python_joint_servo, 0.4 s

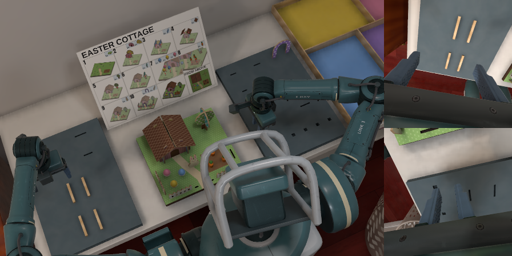R joints 93 56 -100 116 -92 83 -30, 406 -225 114, 0 0 -100, 100 1 0, 24. L joints 127 68 -125 93 -77 89 21, 450 419 216, 0 0 -100, 1 -100 0, 90. Torso joints 380. Base. Camera -272 242 1614, 45 -16 -88, -41 -91 -4
right.servo_j([1.620, 0.972, -1.740, 2.022, -1.598, 1.442, -0.529])
right.gripper.move(0.024)
left.servo_j([2.215, 1.181, -2.184, 1.625, -1.341, 1.549, 0.374])
left.gripper.move(0.090)
torso.move(0.380)
base.move(0.000, 0.000, 0.000)

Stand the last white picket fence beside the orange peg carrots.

right.servo_j([1.619, 1.075, -1.714, 1.805, -1.572, 1.469, -0.848])
